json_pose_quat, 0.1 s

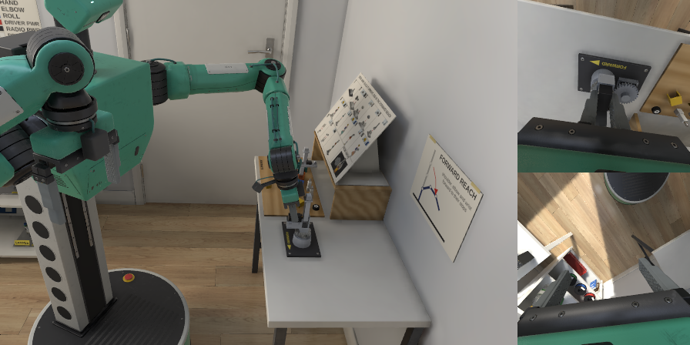R 399 -360 524, 1 -1 -100, 0 100 -1, 110. L 577 255 118, 24 12 -96, -43 90 0, 19. Base. Camera 822 -742 903, -30 79 -53, 92 39 6
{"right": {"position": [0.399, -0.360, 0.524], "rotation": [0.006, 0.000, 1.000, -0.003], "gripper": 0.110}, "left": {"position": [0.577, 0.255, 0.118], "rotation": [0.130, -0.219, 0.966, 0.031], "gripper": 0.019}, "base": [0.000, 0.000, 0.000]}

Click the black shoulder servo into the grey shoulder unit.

{"right": {"rotation": [0.006, -0.001, 1.000, -0.003]}, "left": {"position": [0.576, 0.255, 0.110], "rotation": [0.130, -0.219, 0.967, 0.030], "gripper": 0.000}}
